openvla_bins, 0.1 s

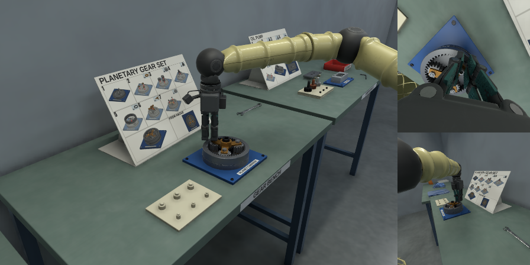R 36 4 1002, 0 90 44, 10 -43 90, 12. Base. Camera 530, 0 -90 -44

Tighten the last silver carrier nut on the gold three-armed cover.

130 127 131 128 163 146 0 128 128 128
